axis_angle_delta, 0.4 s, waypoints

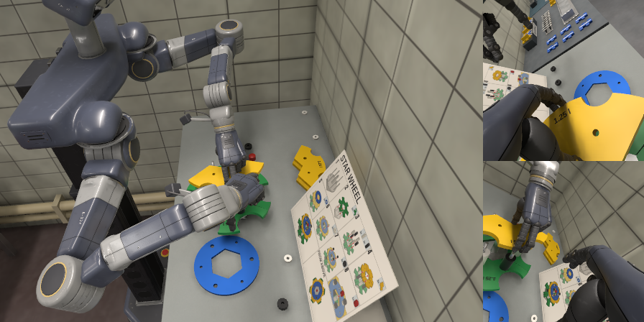R 370 -298 315, 10 19 -98, 46 86 21, 96, tips 15 -12 123, 24 106 124, 6 106 126, -10 40 66, -21 39 60. L 330 -110 224, -1 0 -100, -19 98 1, 77, tips 15 -2 125, 24 -94 126, 6 -94 125, -10 -43 56, -22 -42 51. Base. Camera 390 -835 974, -2 72 -69, 100 -5 -7

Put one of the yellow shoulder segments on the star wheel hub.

right position: 0.0 0.0 0.0; thumb: 0.0 0.0 0.0; index: 0.0 0.0 0.0; middle: 0.0 0.0 0.0; ring: 0.0 0.0 0.0; little: 0.0 0.0 0.0
left position: -1.5 -2.8 -3.6; rotation: -0.03 0.00 -1.00 10.3; gripper: 6.3; thumb: 0.3 -4.3 -0.6; index: -0.2 2.3 0.0; middle: 0.0 2.2 -0.3; ring: 0.0 0.0 0.0; little: 0.1 0.1 0.0
base: 0.0 0.0 0.0
